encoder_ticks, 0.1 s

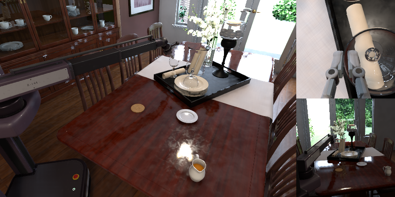R joints -31 300 300 -4 -54 -153, 1083 601 206, 54 26 -81, 15 -97 -20, 5. Torso joints 624. Camera 609 -816 819, 15 80 -58, 98 -18 1
1699,300,300,2004,1436,302,5,624

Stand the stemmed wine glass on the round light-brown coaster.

1694,291,291,1989,1471,311,0,624
